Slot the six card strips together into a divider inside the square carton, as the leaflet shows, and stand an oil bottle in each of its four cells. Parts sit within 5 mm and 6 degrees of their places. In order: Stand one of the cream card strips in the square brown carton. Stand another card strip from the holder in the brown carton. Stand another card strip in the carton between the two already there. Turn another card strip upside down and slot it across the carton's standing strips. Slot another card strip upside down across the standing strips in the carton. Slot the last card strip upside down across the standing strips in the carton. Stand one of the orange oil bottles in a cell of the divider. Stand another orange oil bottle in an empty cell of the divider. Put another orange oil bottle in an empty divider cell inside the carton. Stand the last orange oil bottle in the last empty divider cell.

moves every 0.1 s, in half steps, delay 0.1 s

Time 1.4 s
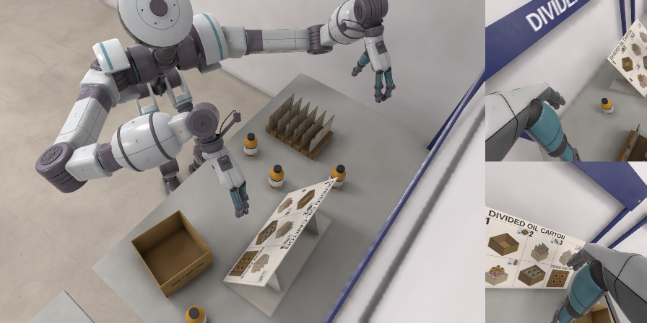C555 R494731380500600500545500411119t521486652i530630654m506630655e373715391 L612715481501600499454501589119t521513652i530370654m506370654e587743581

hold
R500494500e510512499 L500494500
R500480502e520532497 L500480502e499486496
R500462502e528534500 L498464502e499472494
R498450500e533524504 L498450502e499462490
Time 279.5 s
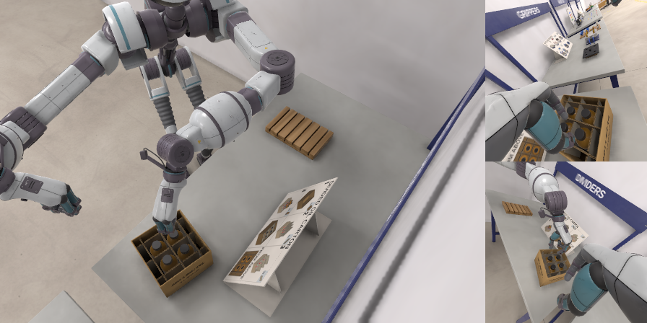C555 R382714357500600500599500488018t522531653i523585655m509554592e319726437 L447750366500600499512501599017t521469653i523415655m508446593e532697476

L556436569
L563446576
L563458580e577476558
L561460576e571476559
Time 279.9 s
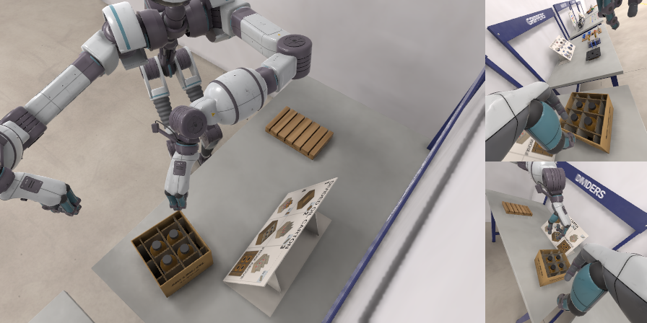C555 R382714357500600500599500488018t522531653i523585655m509554592e319726437 L458735380500600498512502599017t521469653i523415655m508446593e546689485

L554462571e562476558
L544472557
L531480538
L515492518
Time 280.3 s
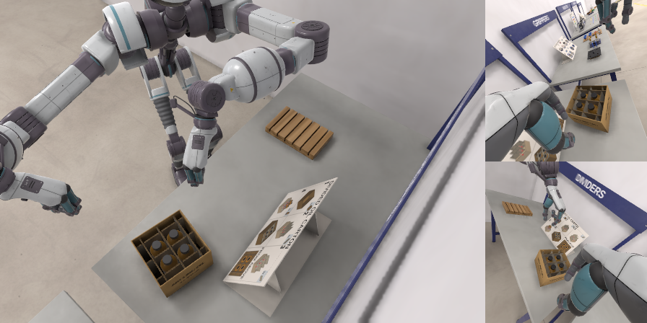C555 R382714357500600500599500488018t522531653i523585655m509554592e319726437 L470727395500600498512502599017t521469653i523415655m508446593e560684498

hold
hold
hold
L502500500
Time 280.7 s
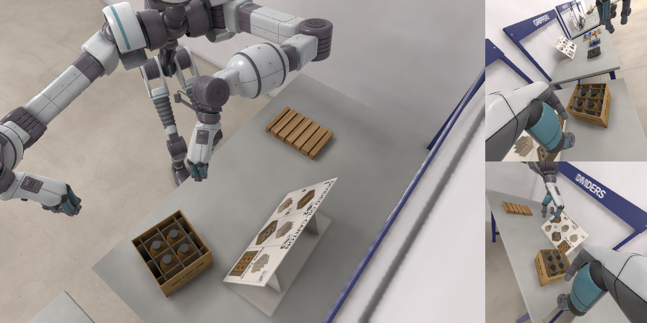C555 R382714357500600500599500488018t522531653i523585655m509554592e319726437 L471726397500600499513501599017t521469653i523415655m508446593e562684499

hold
hold
hold
hold
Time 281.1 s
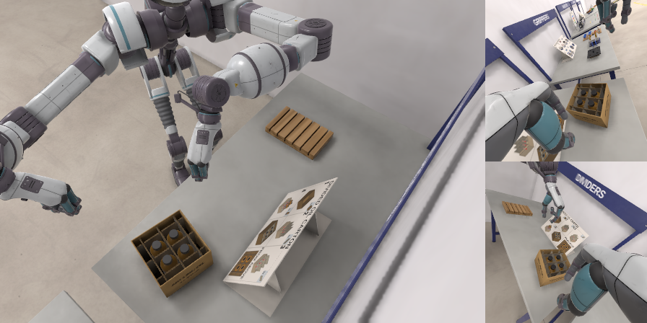C555 R382714357500600500599500488018t522531653i523585655m509554592e319726437 L472726397500600499512501599017t521469653i523415655m508446593e562684499

hold
hold
hold
hold
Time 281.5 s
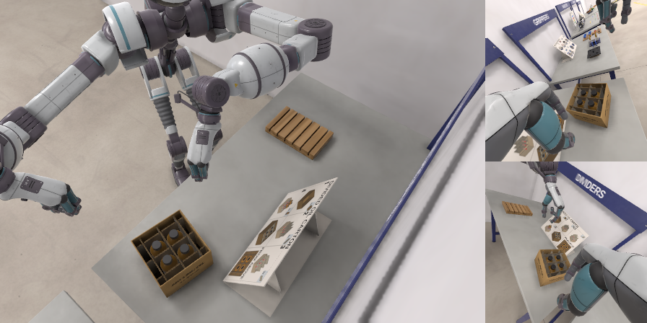C555 R382714357500600500599500488018t522531653i523585655m509554592e319726437 L472726397500600499512501599017t521469653i523415655m508446593e562684499

hold
hold
hold
hold
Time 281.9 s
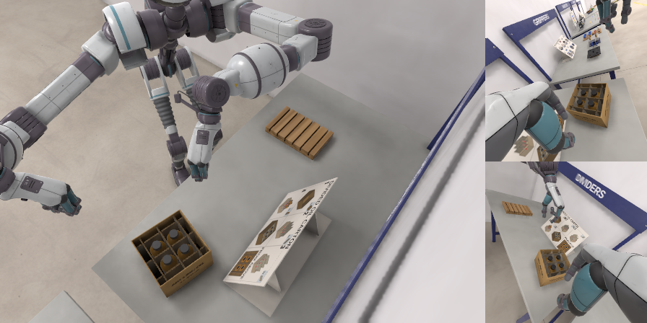C555 R382714357500600500599500488018t522531653i523585655m509554592e319726437 L472726397500600499512501599017t521469653i523415655m508446593e562684499

done
